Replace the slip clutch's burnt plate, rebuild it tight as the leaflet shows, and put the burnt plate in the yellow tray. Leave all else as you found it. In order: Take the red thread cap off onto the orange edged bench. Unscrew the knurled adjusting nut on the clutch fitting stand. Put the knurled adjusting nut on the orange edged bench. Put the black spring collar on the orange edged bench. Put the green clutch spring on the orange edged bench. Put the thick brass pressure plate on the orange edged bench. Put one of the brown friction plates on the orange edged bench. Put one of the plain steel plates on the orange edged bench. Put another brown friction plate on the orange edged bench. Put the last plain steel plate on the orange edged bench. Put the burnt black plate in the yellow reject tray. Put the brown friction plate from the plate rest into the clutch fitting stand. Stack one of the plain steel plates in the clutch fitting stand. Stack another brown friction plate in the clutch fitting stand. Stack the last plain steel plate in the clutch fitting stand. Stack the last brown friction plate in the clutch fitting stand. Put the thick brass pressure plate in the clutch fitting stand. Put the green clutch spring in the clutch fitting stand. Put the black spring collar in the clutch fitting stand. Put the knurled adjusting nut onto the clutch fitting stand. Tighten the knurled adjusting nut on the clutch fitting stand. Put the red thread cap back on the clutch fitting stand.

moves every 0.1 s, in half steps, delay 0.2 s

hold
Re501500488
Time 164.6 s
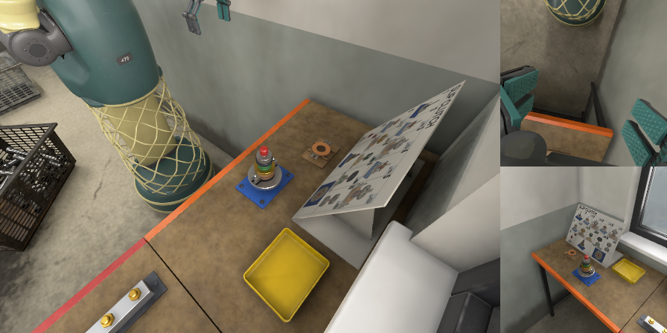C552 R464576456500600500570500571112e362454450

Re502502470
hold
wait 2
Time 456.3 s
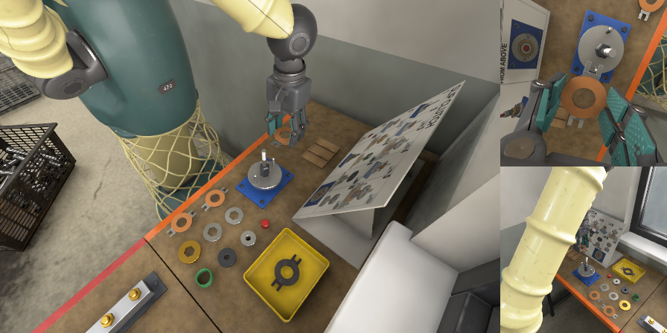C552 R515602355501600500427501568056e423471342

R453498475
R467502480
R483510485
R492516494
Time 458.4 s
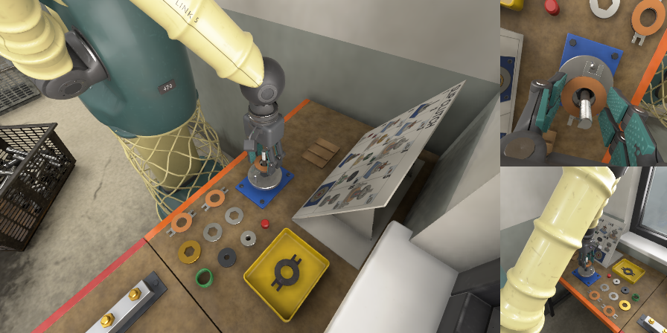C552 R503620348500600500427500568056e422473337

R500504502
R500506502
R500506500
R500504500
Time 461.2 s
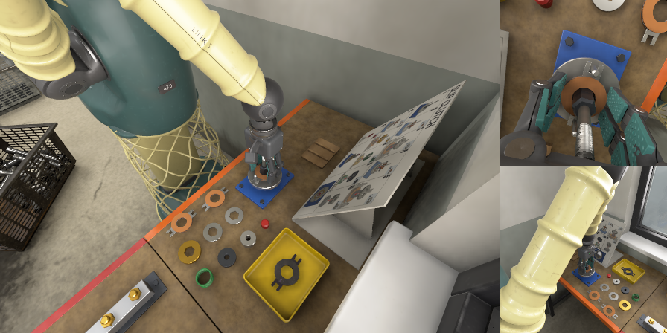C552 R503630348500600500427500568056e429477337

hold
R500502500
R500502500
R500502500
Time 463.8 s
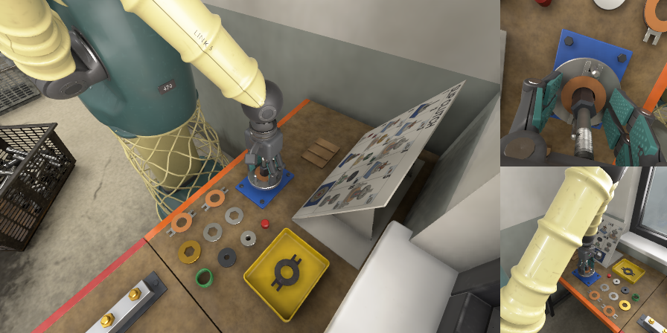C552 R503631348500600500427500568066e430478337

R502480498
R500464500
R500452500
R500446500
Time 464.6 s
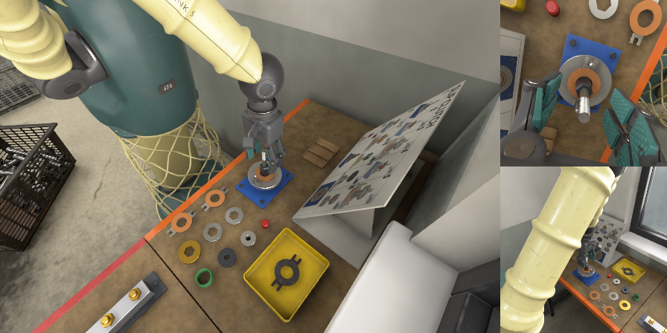C552 R502615348500600500427500568066e419471338

R490452491
R481466477
R472480462500500502503
R463496452
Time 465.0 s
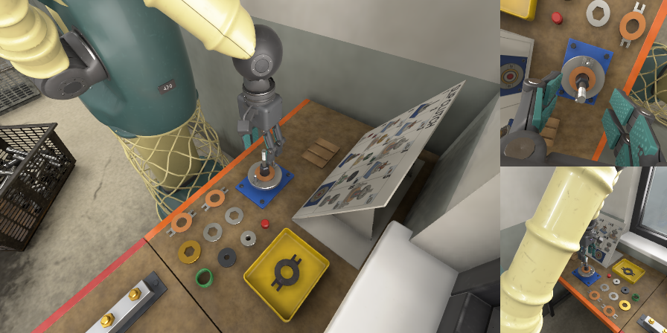C552 R500604345501600500427501568066e410467337

R457510445500500500496
R455530445
R461548450e486518463
R465560454
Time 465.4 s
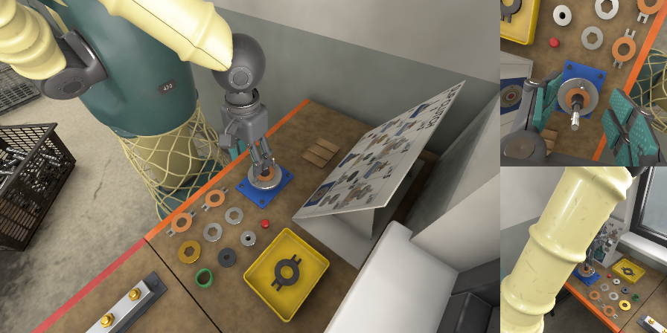C552 R492605335500600500427500568065e403467332

R465566456
R464566458
R468564464
R477560475
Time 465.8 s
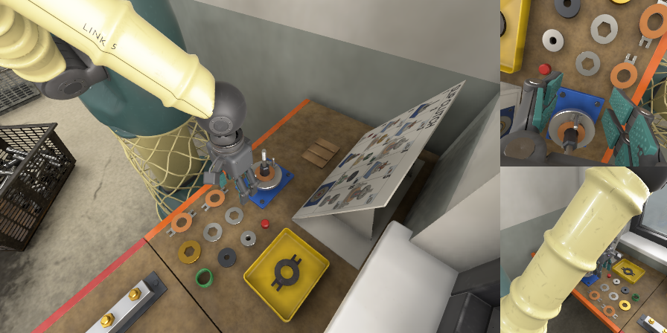C552 R484619325500600500426500568065e402472324

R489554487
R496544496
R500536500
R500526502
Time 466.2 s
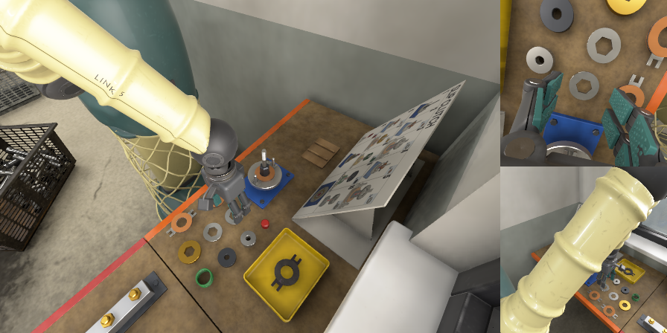C552 R480633320500600500426500568065e408478320

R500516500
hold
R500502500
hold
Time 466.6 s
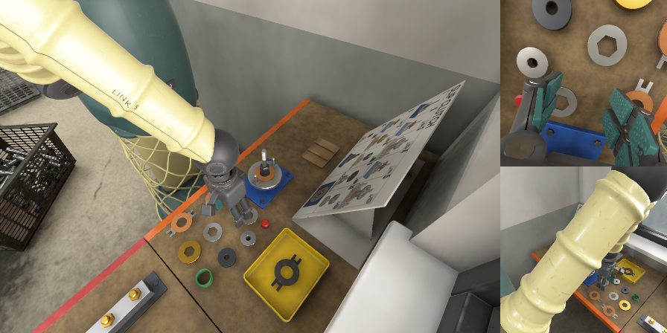C552 R480637320500600500427500568065e412480320

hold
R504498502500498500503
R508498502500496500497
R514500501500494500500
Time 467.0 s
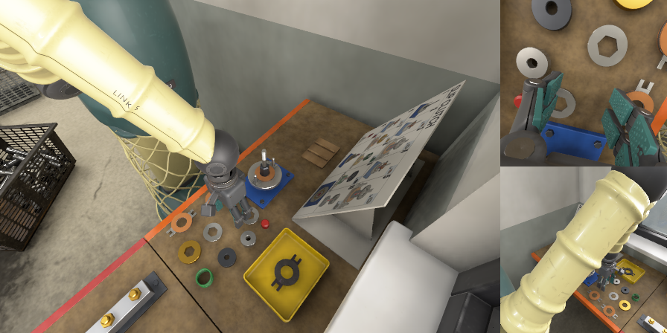C552 R480637320500600500426500568065e412480320

R522500499500494500495
R526500500500492500500
R526498502500490500500
R524500503500490500500
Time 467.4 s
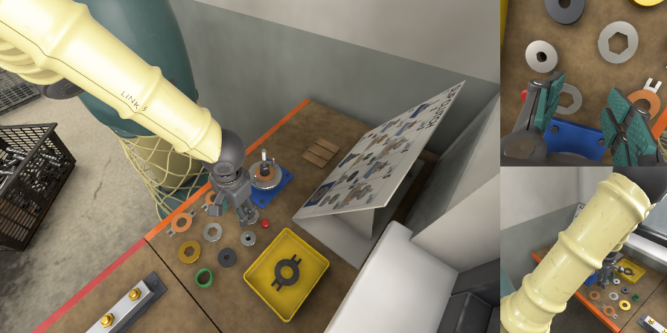C552 R484637320500600500423500564059e413481319

R520502503500492500500
R518504501500494500500
R516504501500496500503
hold
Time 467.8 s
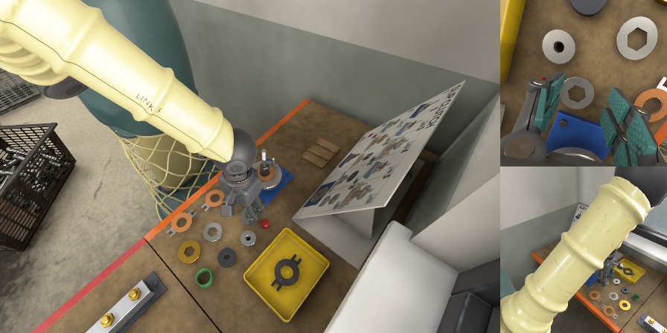C552 R489637320500600500419500559059e416484317

R502500502500498498500
R500500500500498498496
R500500500500500500500
hold
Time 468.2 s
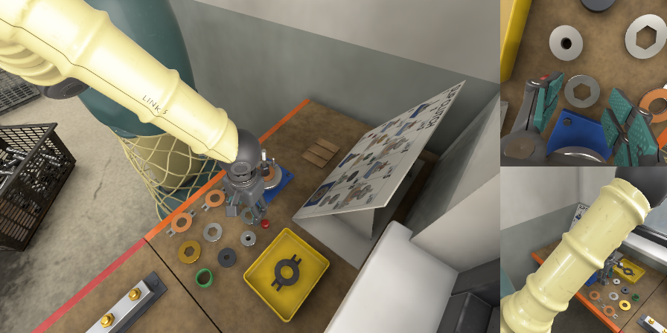C552 R490638321500600500418500557062e417485317

hold
hold
hold
hold
R500502500
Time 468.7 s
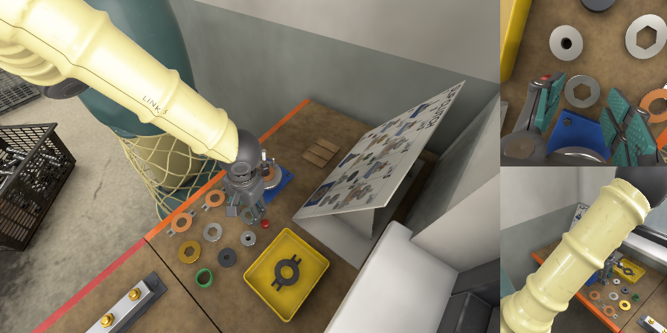C552 R490638321500600500418500557058e417485317

R500504498
R500506500
R500506500
R500504500
R500504502
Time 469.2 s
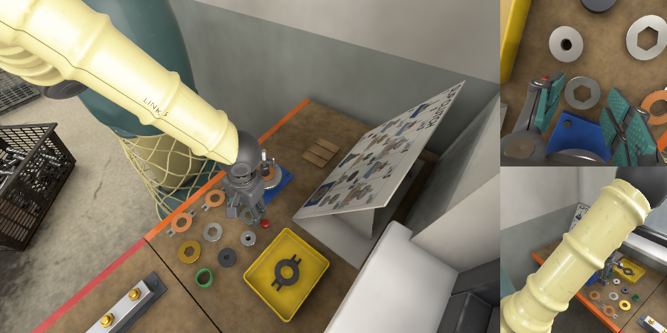C552 R490639320500600500418500557058e417486317

R500504502
R500504502
R500502502
R500502502
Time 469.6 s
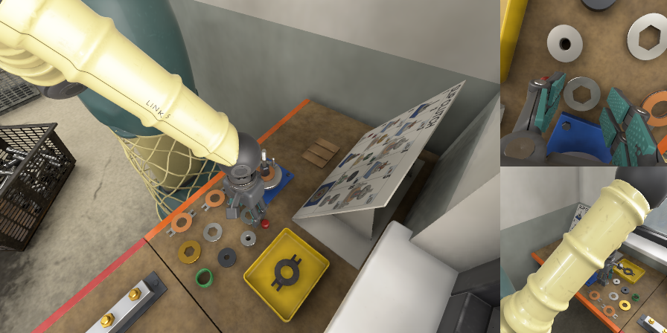C552 R490640320500600500418500557058e418486317

R500504500
R502504500
R502504500
R502504500
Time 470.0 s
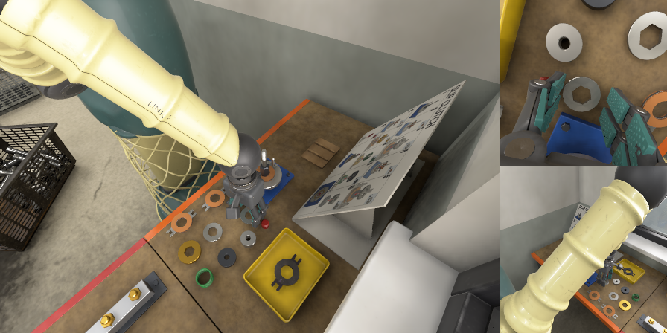C552 R490641321500600500418500557058e419487317

R500504500
R500502502
R500502502
R500502500
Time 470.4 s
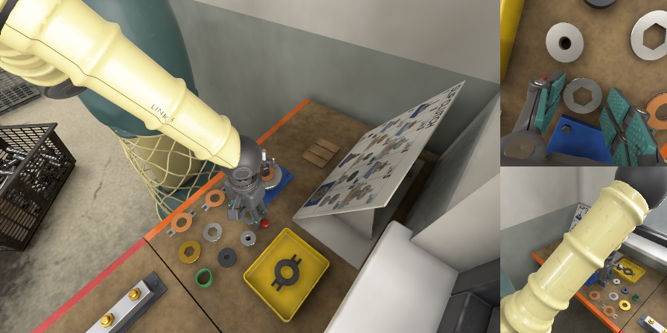C552 R490642321500600500418500557058e419487317

R500504500
hold
R502502502
R502502502
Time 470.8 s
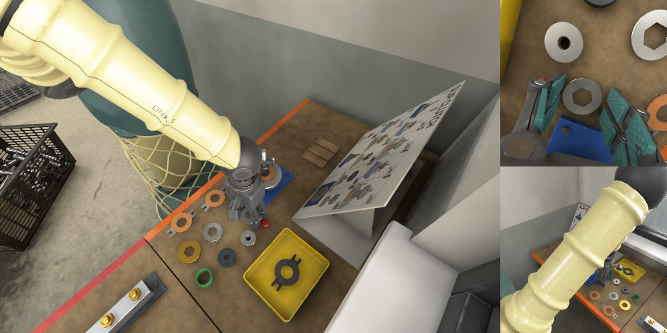C552 R490643321500600500418500557058e420487317

R500502500
hold
hold
hold
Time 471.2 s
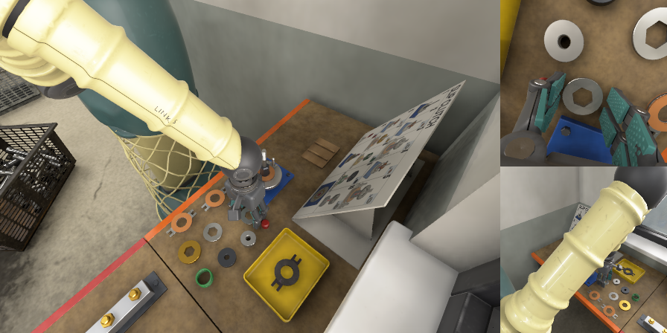C552 R490643321500600500418500557058e420488317

R500498502500500500485
hold
hold
hold
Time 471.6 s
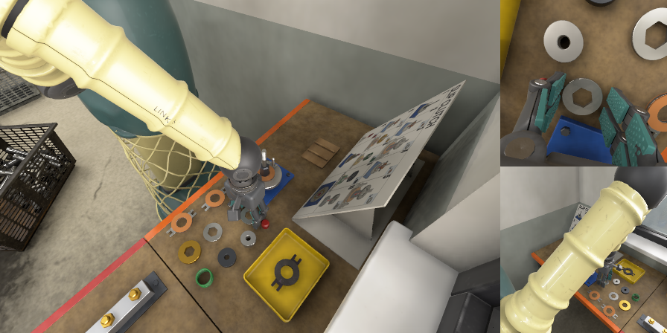C552 R490643321500600500418500557050e420487317

R500500500
hold
R500500500500500500504
hold
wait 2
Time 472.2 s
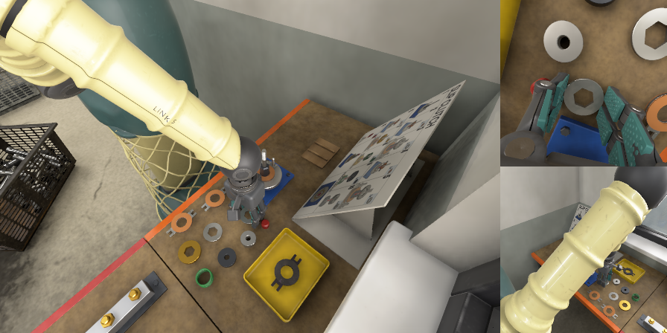C552 R490643321500600500418500557050e420487317

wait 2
R500496500
R500490498e490498495
R500476498
R500464498
R498450502
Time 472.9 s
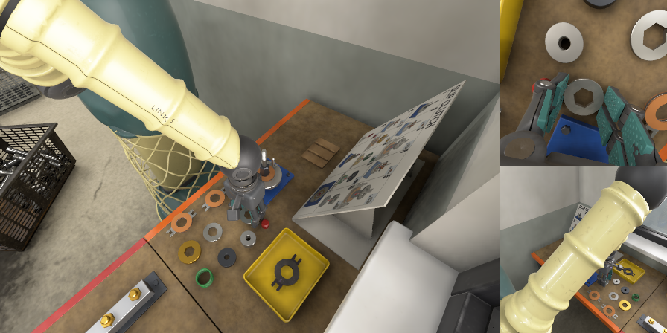C552 R490640320500600500418500558050e418486316

R498442506
R502436508
R507432514
R513428523e467472514
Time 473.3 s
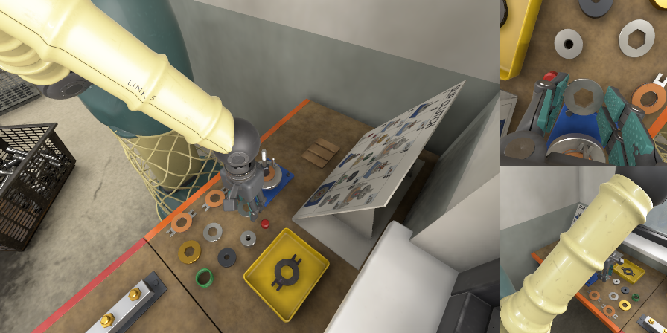C552 R490628321500600500418500557050e410480318

R514426529
R514422533
R518422535
R522438541
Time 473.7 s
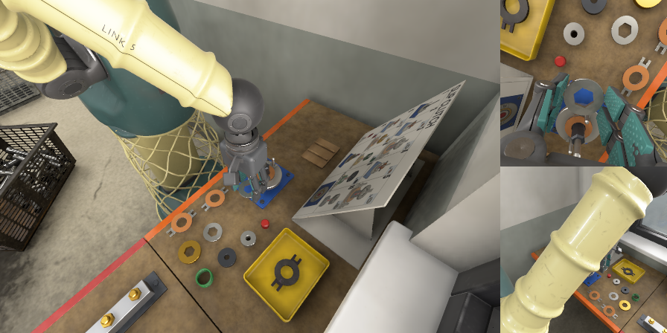C552 R493614326500600500418500557050e405475322

R525460548
R531482556
R533498560
R527504554e533500522
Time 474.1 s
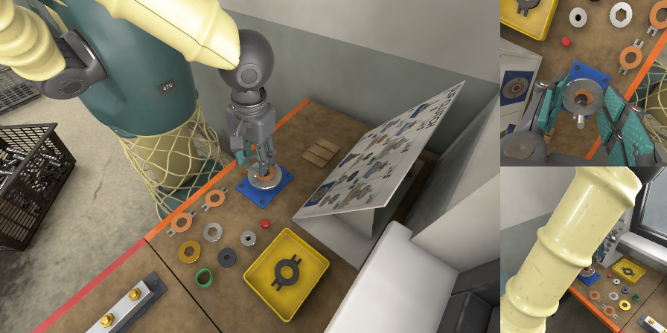C552 R498602337500600500418500557050e405469330

R518504543
R508504527
R503508514
R502518508
